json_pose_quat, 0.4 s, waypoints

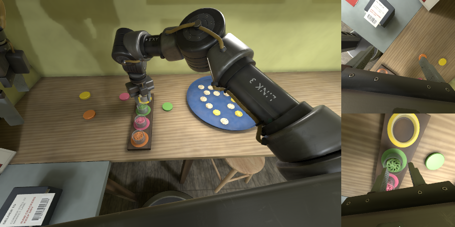R 583 54 82, 1 1 -100, 41 -91 0, 48. L 383 306 327, -11 27 -96, 93 36 0, 110. Base. Head -9 52. Camera 125 -10 544, 61 -9 -78, -15 -99 0
{"right": {"position": [0.583, 0.054, 0.082], "rotation": [0.002, -0.978, -0.208, -0.008], "gripper": 0.048}, "left": {"position": [0.383, 0.306, 0.327], "rotation": [0.125, -0.558, -0.817, -0.083], "gripper": 0.110}, "base": [0.000, 0.000, 0.000], "head": [-0.151, 0.900]}

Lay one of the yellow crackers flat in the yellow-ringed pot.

{"right": {"position": [0.632, -0.097, 0.087], "rotation": [0.007, -0.985, -0.163, -0.051]}, "left": {"position": [0.383, 0.305, 0.327], "rotation": [0.125, -0.557, -0.816, -0.083]}, "base": [0.000, 0.000, -0.001]}
